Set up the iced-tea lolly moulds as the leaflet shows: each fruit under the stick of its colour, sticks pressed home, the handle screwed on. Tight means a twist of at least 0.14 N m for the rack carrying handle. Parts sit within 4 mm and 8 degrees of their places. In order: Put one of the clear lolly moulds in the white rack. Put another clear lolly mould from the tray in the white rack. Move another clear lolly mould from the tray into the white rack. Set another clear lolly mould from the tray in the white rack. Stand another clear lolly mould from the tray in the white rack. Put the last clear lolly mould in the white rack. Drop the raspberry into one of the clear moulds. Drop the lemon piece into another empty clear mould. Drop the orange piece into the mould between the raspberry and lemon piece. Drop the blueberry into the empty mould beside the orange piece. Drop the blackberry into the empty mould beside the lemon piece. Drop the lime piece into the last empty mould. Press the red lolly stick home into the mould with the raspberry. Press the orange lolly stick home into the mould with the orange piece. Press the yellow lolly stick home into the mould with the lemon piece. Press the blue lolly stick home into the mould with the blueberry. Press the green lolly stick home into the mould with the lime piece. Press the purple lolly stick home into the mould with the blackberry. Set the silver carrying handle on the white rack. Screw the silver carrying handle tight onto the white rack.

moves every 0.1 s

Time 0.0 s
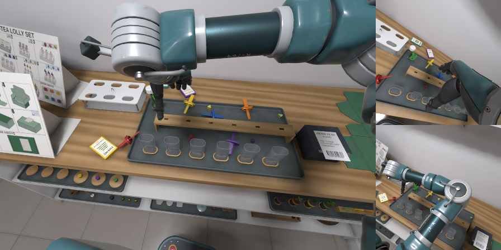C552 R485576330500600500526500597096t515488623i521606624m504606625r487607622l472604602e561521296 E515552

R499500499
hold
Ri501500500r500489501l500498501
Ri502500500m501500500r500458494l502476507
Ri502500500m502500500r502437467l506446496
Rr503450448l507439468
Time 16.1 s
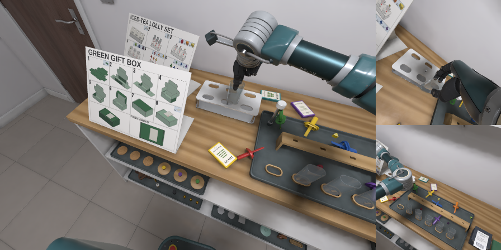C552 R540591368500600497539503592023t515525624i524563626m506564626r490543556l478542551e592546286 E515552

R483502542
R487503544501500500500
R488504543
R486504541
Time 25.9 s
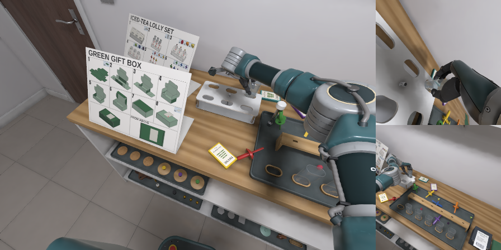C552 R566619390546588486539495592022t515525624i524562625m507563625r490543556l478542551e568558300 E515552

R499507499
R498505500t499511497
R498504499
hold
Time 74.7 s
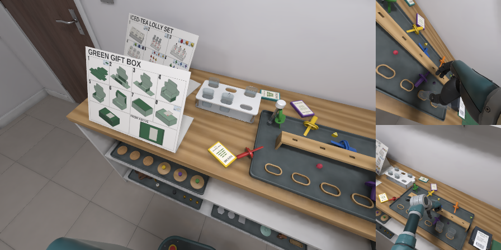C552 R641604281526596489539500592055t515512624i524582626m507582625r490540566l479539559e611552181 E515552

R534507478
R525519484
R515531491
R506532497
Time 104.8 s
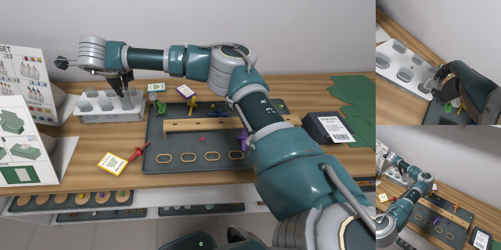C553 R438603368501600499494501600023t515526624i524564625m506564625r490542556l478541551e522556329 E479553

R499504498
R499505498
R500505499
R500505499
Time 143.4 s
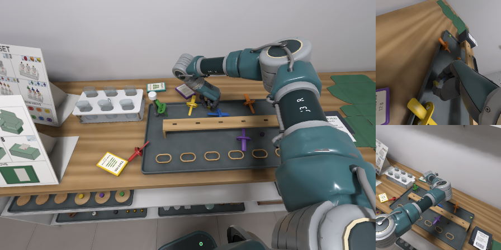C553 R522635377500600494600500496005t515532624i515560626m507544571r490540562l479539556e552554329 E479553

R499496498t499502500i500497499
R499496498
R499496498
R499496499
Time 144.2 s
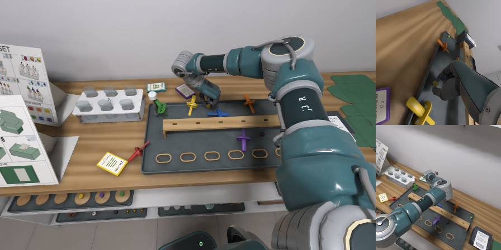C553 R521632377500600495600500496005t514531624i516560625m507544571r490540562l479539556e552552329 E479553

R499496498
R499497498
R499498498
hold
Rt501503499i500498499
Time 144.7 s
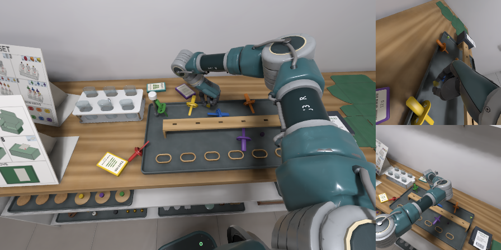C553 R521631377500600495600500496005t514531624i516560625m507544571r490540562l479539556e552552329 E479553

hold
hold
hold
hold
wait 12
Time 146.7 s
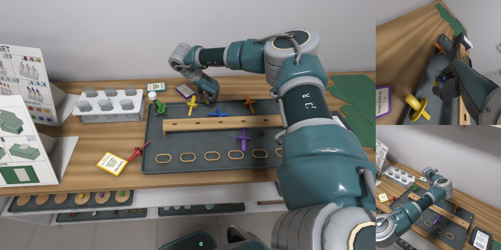C553 R519623377500600495600500496005t515532624i516560625m507544571r490540562l479539556e552548329 E479553

R482466501502494500500
R479474502504489501500
R477482502505485502500
R476486502506484502500
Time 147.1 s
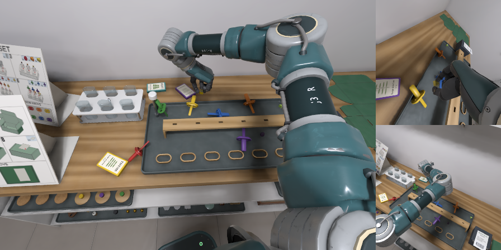C553 R511612378499600499600501510005t515532624i516560625m507544571r490540562l479539556e550542328 E479553

R476486502506484502500
R476484502506484502500
R477483501506483502500
R477483502506483502500
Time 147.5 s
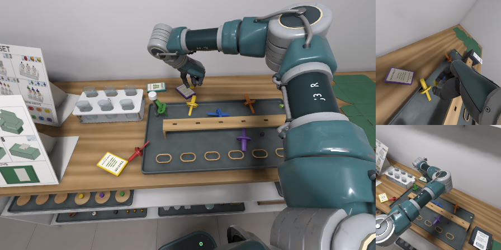C553 R501606380496600507594502533005t515532624i516560625m507544571r490540562l479539556e549538328 E479553

R477484502506484502500
R475485503506484502500
R474486503506484502500
R474488503506484502500
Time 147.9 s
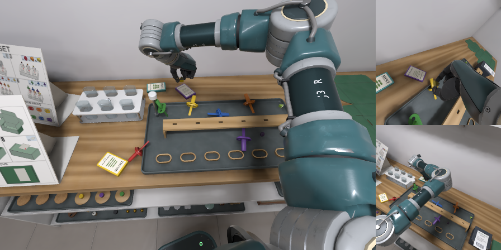C553 R491600382491599513584501554005t515532624i516560625m507544571r490540562l479539556e548535328 E479553

R472491502504483502500
R470494502503483503500
R469497501502483503500
R469498500502483502500
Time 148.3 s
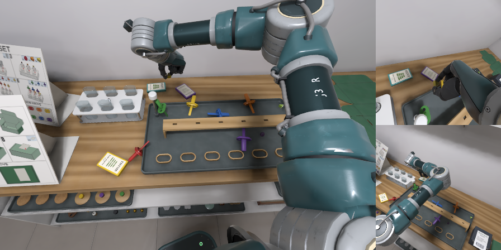C553 R478597384484598515568500573005t515532624i516560625m507544571r490540562l479539556e545534328 E479553

R469498500502483502500e491499501
R469497501502483503500
R470497501502483503500
R470500500501483503500
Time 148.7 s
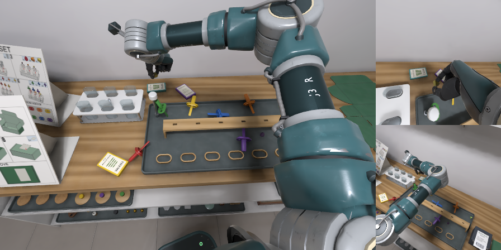C553 R466597385477597512548500588005t515532624i516560625m507544571r490540562l479539556e542534328 E479553

R467501501502484503500
R464503502502486502500
R461507504501491501500
R459512505
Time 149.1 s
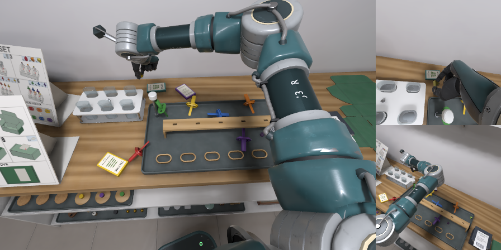C553 R451598386473596509530500595005t515532624i516560625m507544571r490540562l479539556e534537329 E479553

R460517505
R465519504t502503500i500498500
R478518502
R491516500
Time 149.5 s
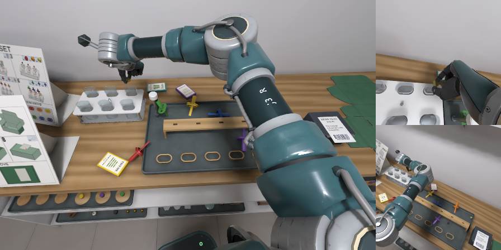C553 R437606388473596508530500595005t516532624i515560625m507544571r490540562l479539556e520544328 E479553

R499511499
R500508498
R499506498t499502499
R499507499
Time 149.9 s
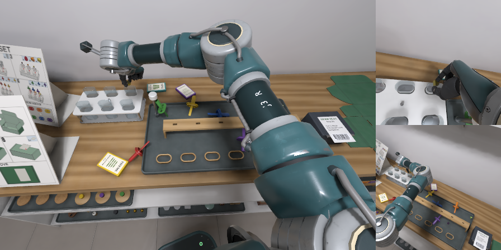C553 R437610388473596509530500595005t516532624i515560626m507544571r490540562l479539556e518546328 E479553

R499506499
R499504499
hold
R500500498
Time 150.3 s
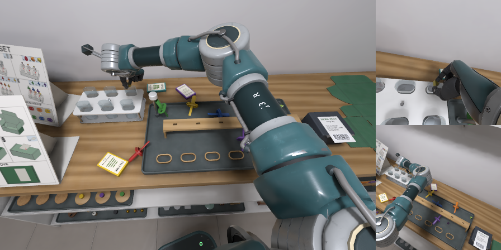C553 R436612389472596509530500595005t515532624i515560626m507544571r490540562l479539556e518547328 E479553

hold
hold
R500500497
R500500496
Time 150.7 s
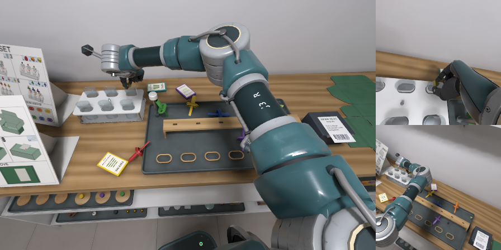C553 R437613388472596509530500595005t515532624i515560626m507544571r490540562l479539556e518547328 E479553

R500500495
R500500496
hold
R499500498
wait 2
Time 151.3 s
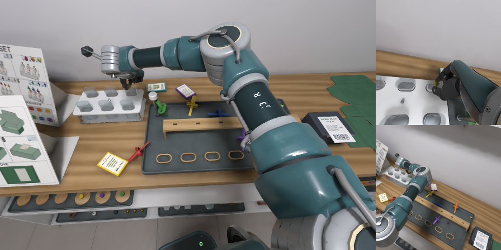C553 R437613387473596509530500595005t515532624i515560626m507544571r490540562l479539556e518547328 E479553

Rt500502500
Rt500501500i500499500
Rt500499500i500501500
Rt500499500i500502500
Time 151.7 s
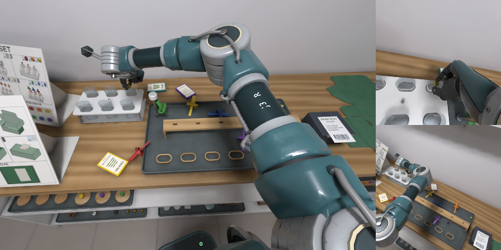C553 R437613387472596509530500595006t515531624i515561626m507544571r490540562l479539556e518547328 E479553

Rt500498500i500502500
Rt500497500i499503500
Rt500494500i499507500m500500501r500500501l500500501
Rm500500502r500500502l500500502
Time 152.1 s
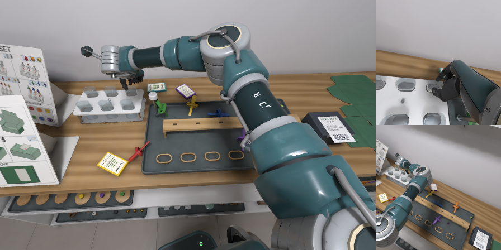C553 R437613387472596509530500595011t515528624i515564626m507544571r490540563l479539557e518547328 E479553

Ri500505500m500500502
Rm500500502r500500502l500500502
Rm500500502r500500502
hold
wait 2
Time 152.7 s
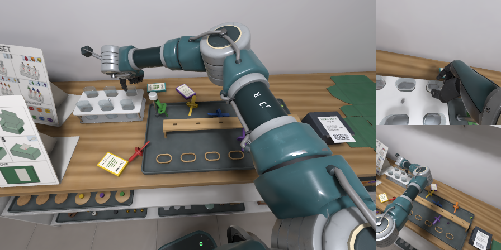C553 R437613387472596509530500595017t515525624i515569626m507544574r490540566l479539559e518547328 E479553

R500489498i500499500
R500478497
R504469495500502500500
R510467493500504500500
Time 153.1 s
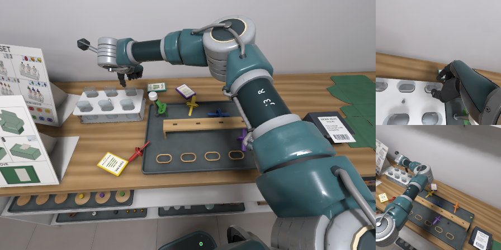C553 R437606386473596509531500595016t515525624i515569626m507544574r490540566l479539559e520543328 E479553

R520474490499510499500
R530485488498515498500
R536492485498518497500
R539494484499519497500
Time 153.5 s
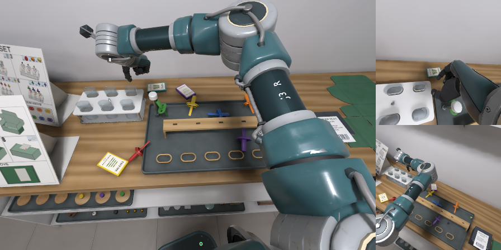C553 R449598382476596512548501588016t515525624i515569626m507544574r490540566l479539559e527537328 E479553

R540493483499519497500
R540493483498518497500
R540493484498518497500e518491498
R540494484498519497500e518492498
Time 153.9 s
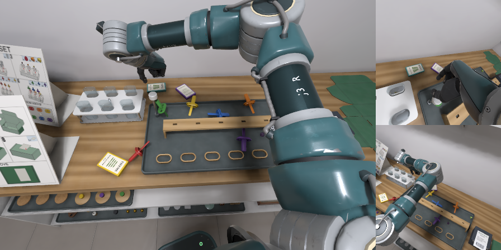C553 R466595376483597516569500572016t515525624i515569626m507544574r490540566l479539559e535532328 E479553

R538494484498519498500e517494498
R537495483498519498500
R536499484498519498500
R535503485499519499500e516495497
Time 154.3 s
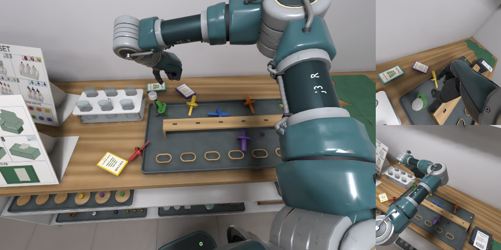C553 R482593370490598518586500551016t515525624i515569626m507544574r490540566l479539559e543530327 E479553

R534506487499519499500e513492496
R532505488500518499500e513494496
R531505488500518499500e512492496
R532505487500519500500e513493496
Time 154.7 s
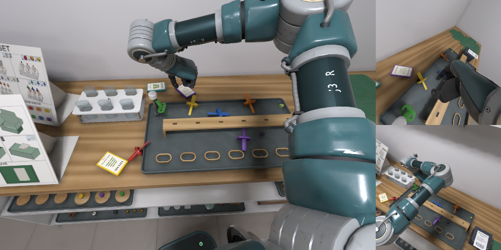C553 R497595364496598520597500523016t515525624i515569626m507544574r490540566l479539559e550526325 E479553

R532505487499519500500e516498496
R533506487499519500500
R533506487500518499500
R532505487500518499500
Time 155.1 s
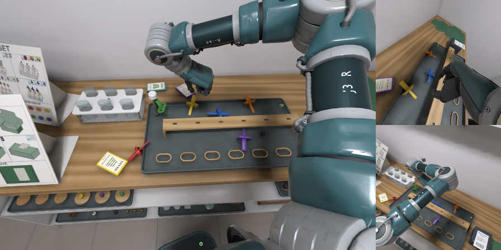C553 R510597360500598520600500500016t515525624i515569626m507544574r490540566l479539559e557526323 E479553

R531505487500519500500
R531505488500519500500
R532504488500518499500
R531502488499518500500
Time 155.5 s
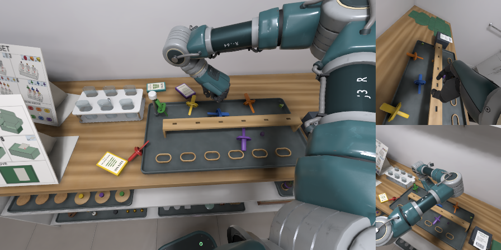C553 R523600355506598519596500473016t515525624i515569626m507544574r490540566l479539559e566529321 E479553

R531503488500519500500
R531505489500518500500
R525506491500514499500
R518504494500510499500
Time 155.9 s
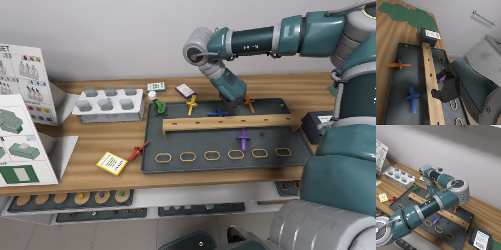C553 R536601351510598517587500450016t515525624i515569626m507544574r490540566l479539559e575532318 E479553

R508502496
R502500498500502500500
hold
hold
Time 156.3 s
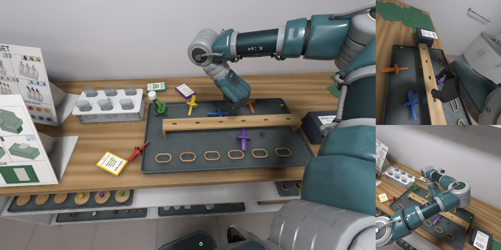C553 R538602351511598517584500446016t515525624i515569626m507544574r490540566l479539559e577533317 E479553

B499498504
B496490514
B492478529
B489467544
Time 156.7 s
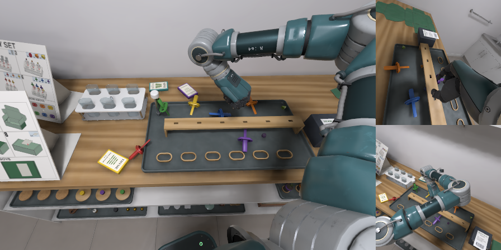C553 R539602351511598517584499446016t515525624i515569626m507544574r490540566l479539559e578533317 E479553

B486460553
B485456558
B485456558
B487460554
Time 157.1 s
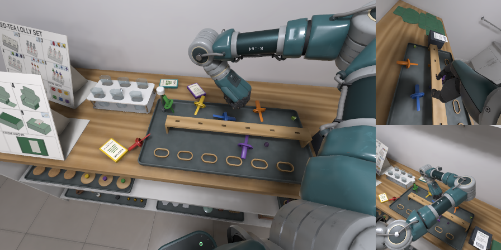C553 R538602351511598517584500446016t515525624i515569626m507544574r490540566l479539559e576533317 E479553

B489468544
B493477531
B496489516
hold
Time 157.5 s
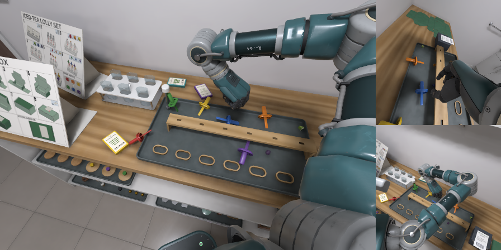C553 R537602351511598517584500446016t515525624i515569626m507544574r490540566l479539559e575533317 E479553

hold
hold
hold
hold
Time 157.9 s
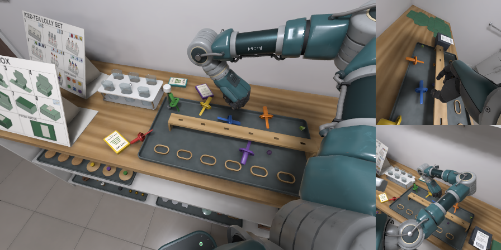C553 R538602351511598517584499446016t515525624i515569626m507544574r490540566l479539559e577533317 E479553

hold
hold
hold
R499498498
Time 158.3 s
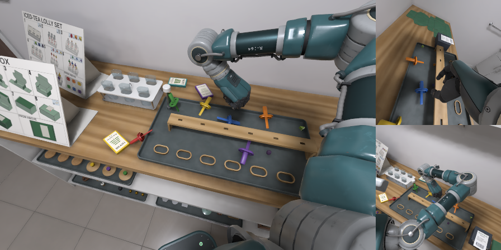C553 R538602351511598517584500446016t515525624i515569626m507544574r490540566l479539559e577533317 E479553

R500493499e501494500
R500484499e501485500
R499478499e500479500
R499478498e500479500
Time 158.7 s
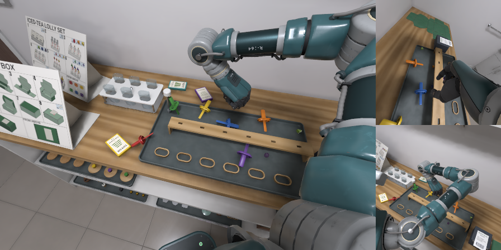C553 R538602351511598517584500446016t515525624i515569626m507544574r490540566l479539559e577534317 E479553

R499483498e500483500
R500491498
hold
hold
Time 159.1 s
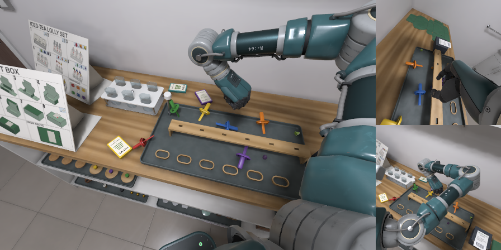C553 R539602351511598517584500446016t515525624i515569626m507544574r490540566l479539559e577532317 E479553

hold
hold
E493501
R499499499 E475503
E453506
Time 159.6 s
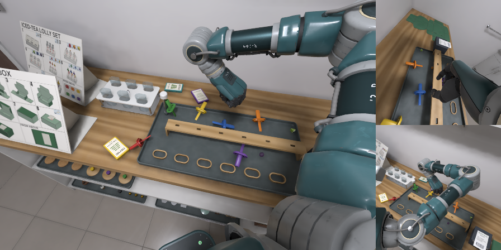C553 R532602353510598517587500451016t515525624i515569626m507544574r490540566l479539559e572532321 E477553

E442507
E453506
hold
hold
